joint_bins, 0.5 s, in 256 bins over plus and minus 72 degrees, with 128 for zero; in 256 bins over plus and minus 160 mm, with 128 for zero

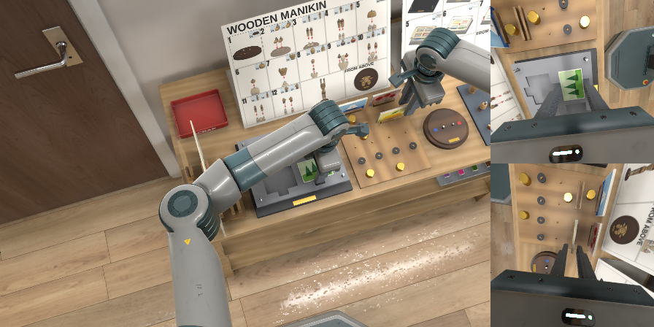R joints 85 47 -96 80 88 -80 -56, 683 -372 65, 0 0 -100, 100 0 0, 22. L joints 75 1 -85 78 75 -92 -14, 598 -97 46, -2 2 -100, -100 0 2, 55. Torso joints 667. Base. Camera 218 136 1233, 35 -5 -94, -28 -96 -5

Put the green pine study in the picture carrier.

128 128 128 128 128 128 128 44 127 129 128 130 127 129 129 93 128 128 128 128
